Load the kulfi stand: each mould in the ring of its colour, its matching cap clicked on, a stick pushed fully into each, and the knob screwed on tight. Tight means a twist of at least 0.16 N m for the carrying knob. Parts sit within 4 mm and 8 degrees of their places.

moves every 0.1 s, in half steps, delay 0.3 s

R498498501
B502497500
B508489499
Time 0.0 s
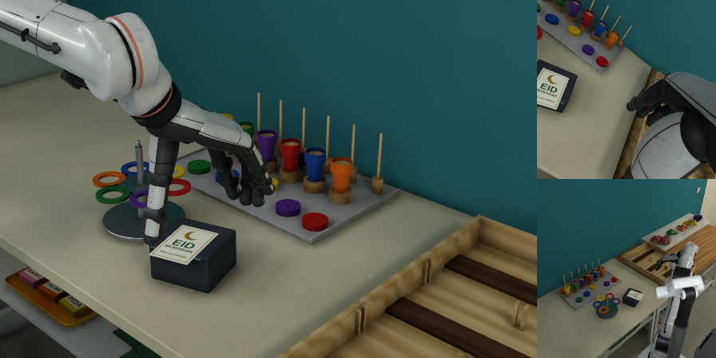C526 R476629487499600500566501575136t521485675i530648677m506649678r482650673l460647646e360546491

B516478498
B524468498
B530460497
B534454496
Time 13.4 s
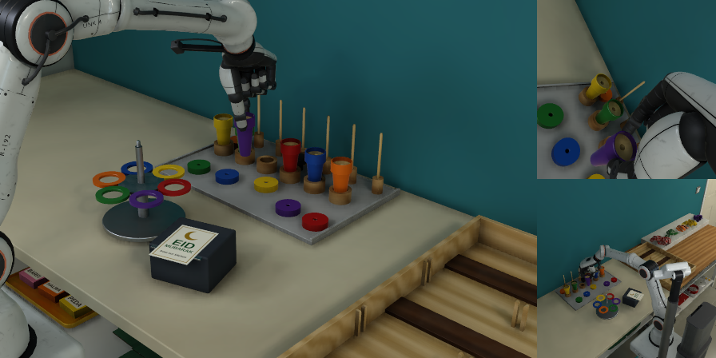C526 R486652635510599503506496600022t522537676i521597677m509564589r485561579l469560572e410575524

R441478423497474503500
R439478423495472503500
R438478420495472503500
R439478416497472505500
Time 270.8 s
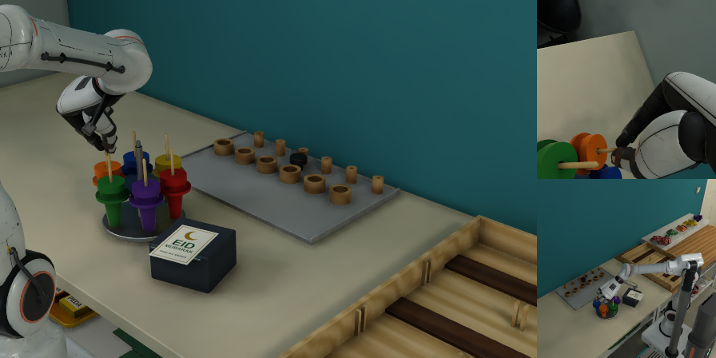C526 R417653600517587546412492547000t521553677i523575679m509563594r486558584l469558576e401568466

hold
Rt502505499i501496499
Rt500502500i500499500
Rt500499500i500501500
Rt500499500i500501500
Rt500498499i499503500
Rt500498500i499505501
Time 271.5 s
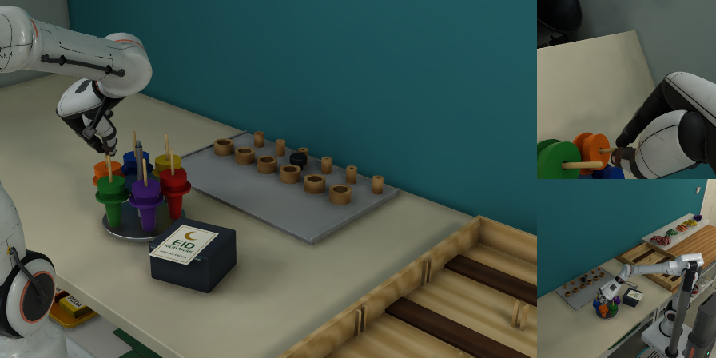C526 R417654600517587546412492547000t521552677i523576679m509563594r486558584l469558576e401568466

Rt501496499i499510500m500500502r500500501l500499501
Rt501492499i498517498m500499506r500498504l500499502
Rt501494499i499514498m500499508r500499506l500500504
Rt500498500i499506500m500500503r500499506l500501504
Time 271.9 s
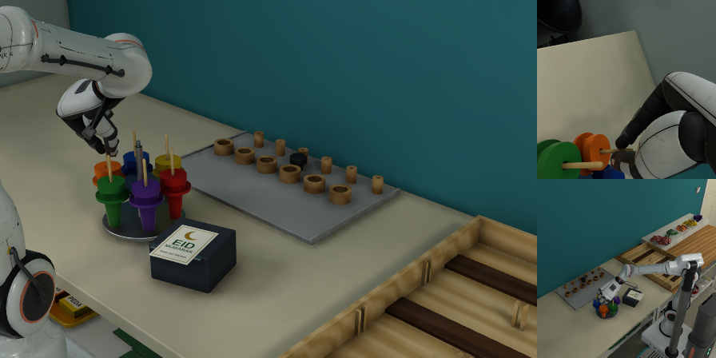C526 R417654600517587546412492547000t520549677i523574679m509563594r486558584l469558576e401568466

Rt500503500m499500503r500501505l501500502
Ri500497500m499500503r500500503l501500502
Rt500503500i500498500r500500502
Rm500500503l500500502
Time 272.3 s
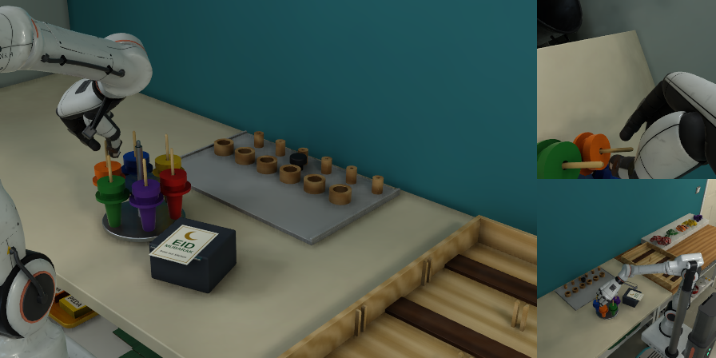C526 R417654600517587546412492547010t521544677i522589678m509562600r486557591l469558581e401568466

Ri500499500m500500502r500500501l500499502
hold
Rl501499501
Rl501499501
R502500499
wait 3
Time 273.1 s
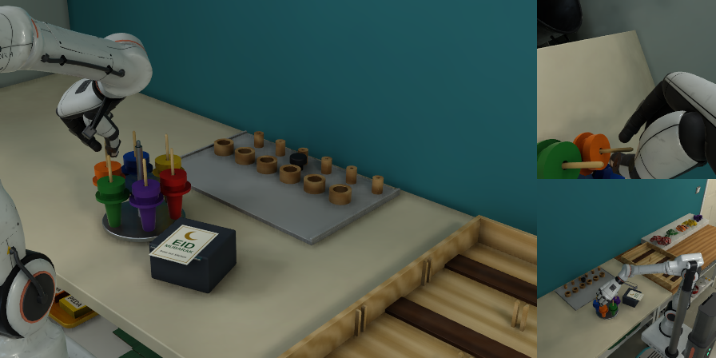C526 R417654600517587546412492547006t521547677i522586678m509562605r486557594l470556584e401568466

R500488498
R502474499
R504450501
R509432504500504502500
R523426514499514504500
